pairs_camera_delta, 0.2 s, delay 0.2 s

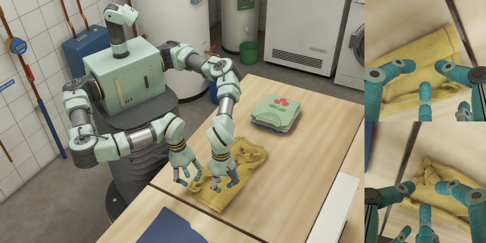R 26 207 1315, 27 80 54, 64 -57 52, 31, tips 0 -24 146, 20 12 147, -20 12 147. L 140 222 1278, 10 75 66, -57 58 -58, 31, tips 0 23 146, 20 -12 147, -20 -12 147. Base. Camera 1900, -9 -75 -65

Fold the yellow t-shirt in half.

R: position x=-2 y=+2 z=+2 rotation rx=+2.1 ry=+4.4 rz=+3.0 grip=+1 thumb thumb_x=+0 thumb_y=+0 thumb_z=+0 index index_x=+0 index_y=+0 index_z=+0 middle middle_x=+0 middle_y=+0 middle_z=+0 | L: position x=-7 y=+10 z=-5 rotation rx=+0.3 ry=+0.6 rz=+0.0 thumb thumb_x=+0 thumb_y=+0 thumb_z=+0 index index_x=+0 index_y=+0 index_z=+0 middle middle_x=+0 middle_y=+0 middle_z=+0 | base forward=+0 left=+0 turn_left=+0.0
